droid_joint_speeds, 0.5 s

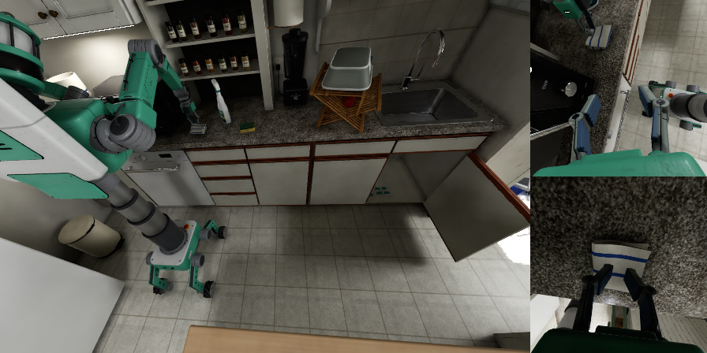R joints 118 -5 10 78 -11 -40 17, 590 -184 940, 0 0 -100, 0 -100 0, 21. L joints 113 36 72 137 70 49 -136, 376 48 1104, 32 -49 -81, -91 -41 -10, 60. Torso joints 405. Base. Camera -465 -813 1581, 65 14 -75, 8 -99 -12

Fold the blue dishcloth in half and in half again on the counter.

[-0.14, -0.01, -0.03, -0.08, -0.01, 0.06, -0.01, 0.86, 0.00, 0.00, 0.00, 0.00, 0.00, 0.00, 0.00, 0.48, 0.000, 0.000, 0.000, 0.000]
